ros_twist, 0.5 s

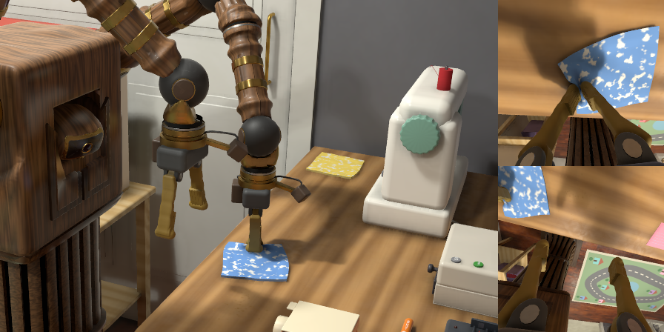R 409 -134 153, 0 0 -100, 0 -100 0, 100. L 452 81 16, 0 0 -100, 31 -95 0, 3. Camera 863 -1057 636, -33 87 -36, 93 37 4

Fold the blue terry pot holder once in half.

right_twist: {linear: {x: 0.000, y: 0.000, z: 0.000}, angular: {x: 0.00, y: 0.00, z: 0.00}}
right_gripper: {position: 0.100}
left_twist: {linear: {x: 0.023, y: -0.070, z: 0.063}, angular: {x: 0.00, y: 0.00, z: 0.00}}
left_gripper: {position: 0.000}
